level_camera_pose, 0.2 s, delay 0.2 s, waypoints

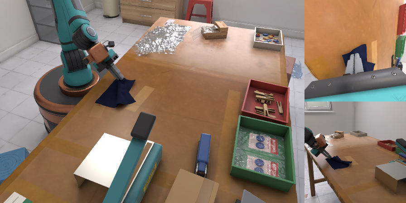R -144 613 908, 62 74 -24, 70 -67 -26, 2. Camera 633, 0 64 77, 100 0 0
R464653477562574476570433474002

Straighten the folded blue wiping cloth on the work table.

R464652477562574476570433474021
